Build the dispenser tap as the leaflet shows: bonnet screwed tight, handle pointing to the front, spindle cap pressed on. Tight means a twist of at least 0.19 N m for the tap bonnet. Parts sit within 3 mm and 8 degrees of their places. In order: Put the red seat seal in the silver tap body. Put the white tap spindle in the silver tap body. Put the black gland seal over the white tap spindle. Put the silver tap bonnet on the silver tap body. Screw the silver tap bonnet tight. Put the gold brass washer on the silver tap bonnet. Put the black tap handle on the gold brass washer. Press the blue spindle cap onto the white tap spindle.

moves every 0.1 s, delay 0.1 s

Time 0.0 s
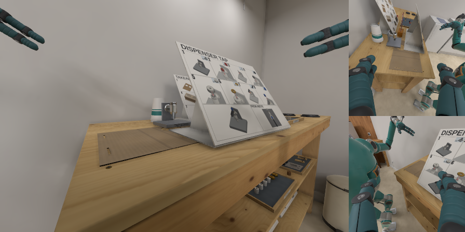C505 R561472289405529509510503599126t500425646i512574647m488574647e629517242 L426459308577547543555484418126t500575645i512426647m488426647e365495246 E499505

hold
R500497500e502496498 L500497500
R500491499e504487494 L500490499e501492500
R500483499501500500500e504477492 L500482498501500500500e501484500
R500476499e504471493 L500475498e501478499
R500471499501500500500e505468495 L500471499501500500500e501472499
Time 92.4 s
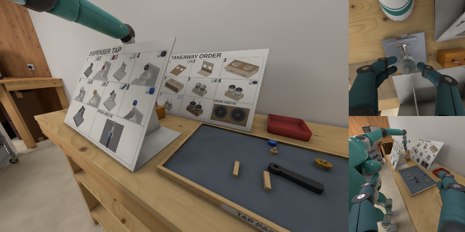C522 R584473220444529578582503558126t500425646i512574647m488574647e587509130 L447523404502600499584498446042t500530645i512471646m488471646e421458335 E548522

L501500500499445502500
L500500500499445502500
L500500501499445501500
L500500501499445501500
L500500500499444501500
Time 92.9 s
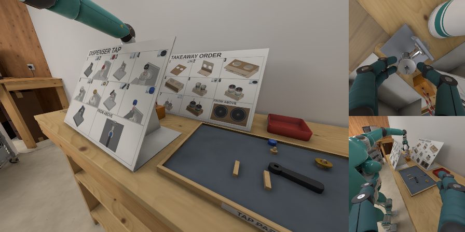C522 R584472220444529578582503558126t500425646i512574647m488574647e587509130 L447523405502600499594498534042t500530645i512471646m488471646e422457335 E548522

L500500500498444501500
L500500500498445501500
L500500500499445502500
L499500501499445502500e503496500
L499500500499444501500
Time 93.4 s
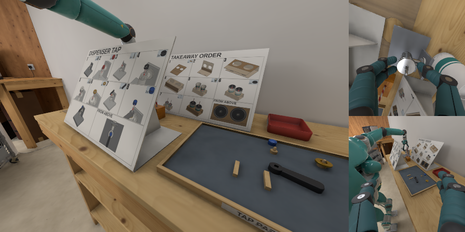C522 R584473220444529578582503558126t500425646i512574647m488574647e587509130 L447523405502600499519500598042t500530645i512471646m488471646e422457335 E548522

L500500500499445501500
L499501500498444501500
L500500500498444501500
L500499500499444502500
L500500500499449502500
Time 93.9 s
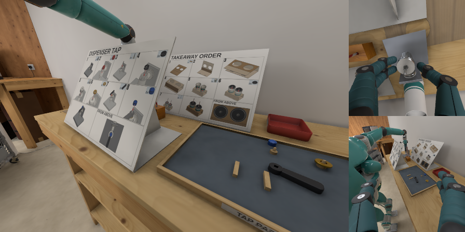C522 R584473220444529578582503558126t500425646i512574647m488574647e587509130 L447523405502600499425502566042t500530645i512471646m488471646e423456335 E548522

L500500500499468501500
L500500500500488500500
hold
hold
Lt500496500i500504500m500503500
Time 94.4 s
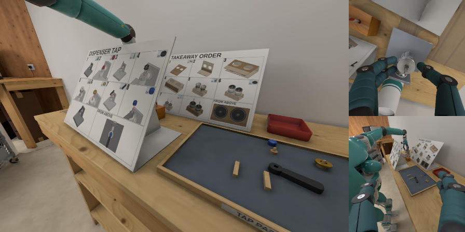C522 R584473220444529578582503558126t500425646i512574647m488574647e587509130 L447523405501600499402501522042t500530645i512471646m488471646e423456335 E548522

Lt500495500m500504500
Lt500495500i500504500
Lt500495500i500504500m500504500
Lt500495500i500504500m500504500
Lt500501500i500499500m500504501
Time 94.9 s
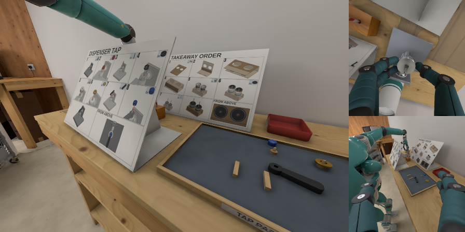C522 R584473220444529578582503558126t500425646i512574647m488574647e587509130 L447523405501600499403502522033t500525646i512475646m488475646e423456335 E548522

Lt500501500i500499500m500504501
Lt500493498i500505499m500503499
Lt500482494i500512497m500509497
Lt500481494i500513497m500510496
L500500499500504500500t500482493i500513496m500512496
L500500500500523499500t500481493i500515496m500513496
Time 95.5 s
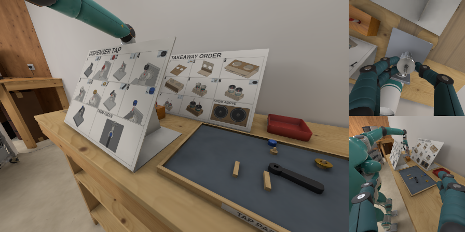C522 R584473220444529578582503558126t500425646i512574647m488574647e587509130 L447523405501600499403501522029t500523645i512476646m488478646e423456335 E548522

L501500500500545499500t500480492i500516495m500514495
L501500499501555499500t500479492i500517495m500515495
L501500499501557499500e501498500
L501500499501557499500t500477490i500518494m500517494
L502500499501557499500t500474488i500520493m500519493
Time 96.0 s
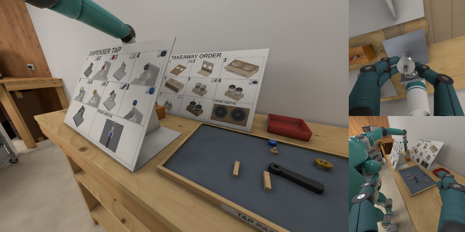C522 R584473220444529578582503558126t500425646i512574647m488574647e587509130 L447523405501600499454502589028t500522645i512477646m488478646e423456335 E548522

L501500499501557499500
L500500499501557498500
L500500499501557498500
L500500499501558499500
L500500499501557499500
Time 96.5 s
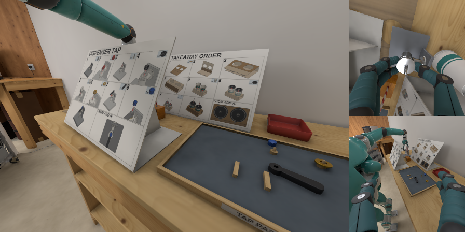C522 R584473220444529578582503558126t500425646i512574647m488574647e587509130 L447523405501600499546501589027t500522645i512477646m488478646e423457335 E548522

L500500499501556498500
L499500499501557498500e497497498
L499500499502557498500
L499500500502557498500
L499500500501557498500
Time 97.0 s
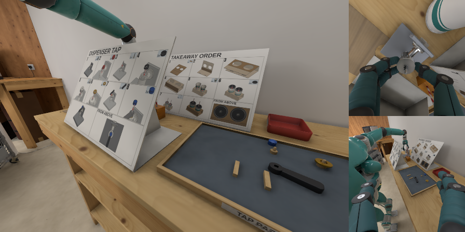C522 R584473220444529578582503558126t500425646i512574647m488574647e587509130 L447523404501600499600499503027t500522645i512477646m488478646e421457335 E548522

L499500500501557499500
L499500501501557499500
L499500501501557498500
L499500501500557498500
L499500501500557499500
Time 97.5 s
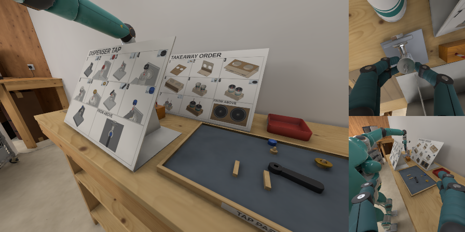C522 R584473220444529578582503558126t500425646i512574647m488574647e587509130 L447523404501600500551499414027t500522645i512477646m488479646e420458335 E548522

L499500501501553499500
L499500501500534499500e502499500
hold
hold
L500500500500500500500
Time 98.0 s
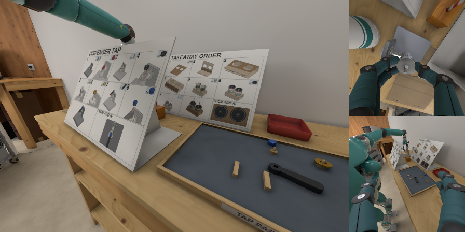C522 R584473220444529578582503558126t500425646i512574647m488574647e587509130 L446524404501600499482500402027t500522645i512477646m488479646e420458335 E548522

hold
hold
L500500500500498500500t500480492i500515495m500514495
L500500501500496500500t500493498i500505499m500505499
L500500501500495500500t500501500i500499500m500499500
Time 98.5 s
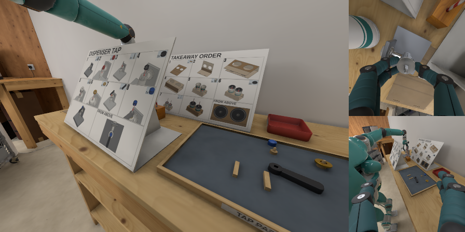C522 R584473220444529578582503558126t500425646i512574647m488574647e587509130 L447524404501600500483500402028t500522645i512477646m488478646e420458335 E548522

L500500500499492500500t500502500i500498500m500498500
L500500500499474500500t500502500i500496500m500497500
L500500500499455501500t500503500i500496500m500496500
L501500500499447501500t500504500i500496500m500495500
L501500500499445501500t500504499i500498500
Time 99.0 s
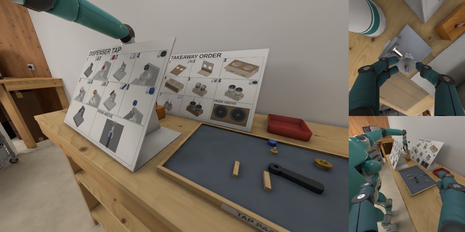C522 R584473220444529578582503558126t500425646i512574647m488574647e587509130 L446524404502600500522499402036t500527646i512473646m488475646e420458335 E548522

L501500500499445501500t500503500
L501500500499445501500t500501500
L500500500499445501500e502496500
L500500500499444501500
L501499501499445501500
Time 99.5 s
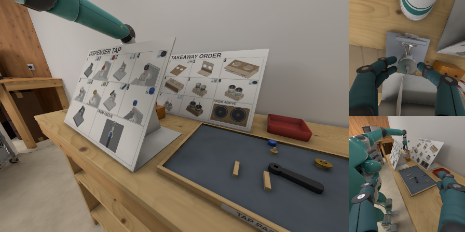C522 R584473220444529578582503558126t500425646i512574647m488574647e587509130 L447524404501600500595499468042t500530645i512471646m488471646e421458335 E548522

L500501501499445501500
L500500500499445501500
L499500500499445501500
L500500500499446501500
L500500500499445501500
